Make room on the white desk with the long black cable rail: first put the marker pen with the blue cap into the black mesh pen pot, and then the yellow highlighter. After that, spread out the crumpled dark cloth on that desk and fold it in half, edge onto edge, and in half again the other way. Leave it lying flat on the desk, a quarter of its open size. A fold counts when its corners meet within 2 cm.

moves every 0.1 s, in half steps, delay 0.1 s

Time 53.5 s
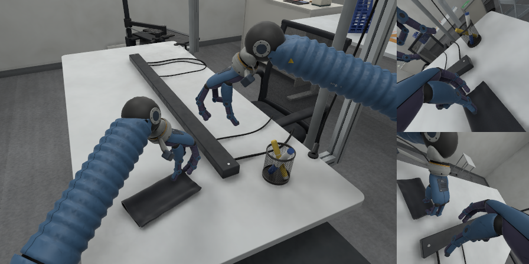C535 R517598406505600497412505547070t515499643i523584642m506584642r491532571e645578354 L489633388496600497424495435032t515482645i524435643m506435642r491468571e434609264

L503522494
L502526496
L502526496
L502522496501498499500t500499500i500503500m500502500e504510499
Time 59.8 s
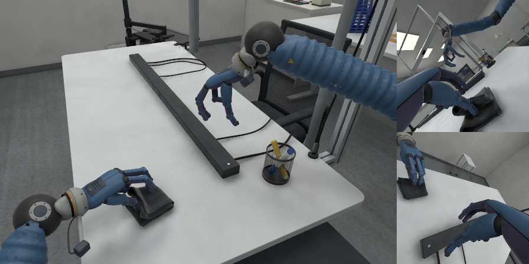C535 R517598406505600497412506547070t515499643i523584642m506584642r491532571e645578354 L464632365550575544444567451046t515489645i524428642m506428642r491468570e423647218

L479472478t500509499i500491500m500491500
L472462474t500510499i500490500m500490500
L468450469t500507499e476478487
L465436469e473470489
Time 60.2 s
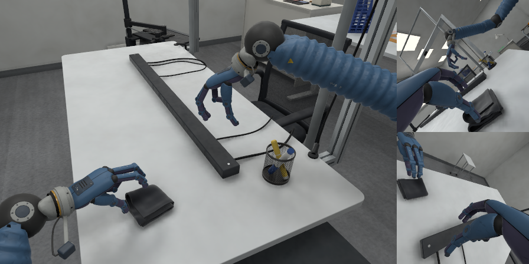C535 R517598406505600497412506547070t515499643i523584642m506584642r491532571e645578354 L458625360550575544444567451069t515500643i524417642m506417642r491468570e419644214

L470426471e476468495
L477422478e480468502
L485430484e483472508
L490446490e490478510
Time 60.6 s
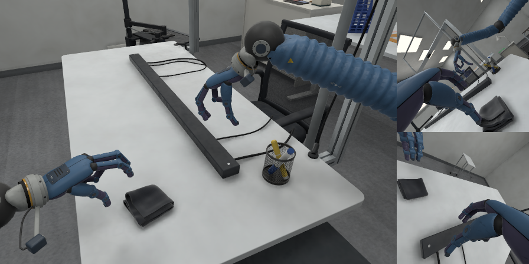C535 R517598406505600497412506547070t515499643i523584642m506584642r491532571e645578354 L453611356550575544444567451070t515501643i524416642m506416642r491468570e413637213

L496460493e495486510
L500476497e500494508
hold
hold
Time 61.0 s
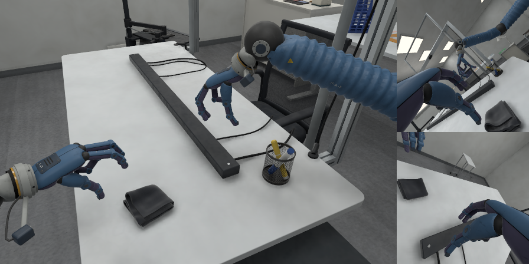C535 R516599406505600497412506547070t515499643i523584642m506584642r491532571e645578354 L452606355550575544444567451070t515501643i524416642m506416642r491468570e412635214

hold
hold
L503496497
hold
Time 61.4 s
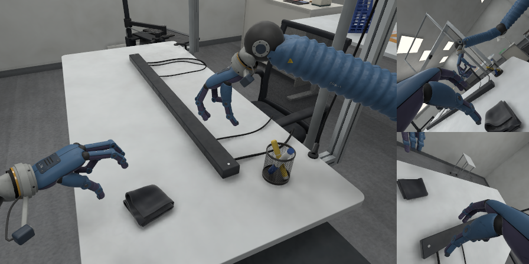C535 R516598406505600497412506547070t515499643i523584642m506584642r491532571e645578354 L452606355550574544444567451070t515501643i524416642m506416642r491468570e412635214

hold
hold
hold
hold
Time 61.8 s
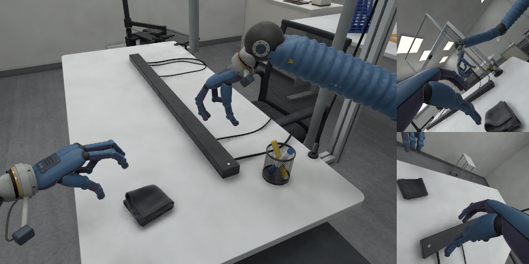C535 R516598406505600497412506547070t515499643i523584642m506584642r491532571e645578354 L452606355550575544444567451070t515501643i524416642m506416642r491468570e412635213

done
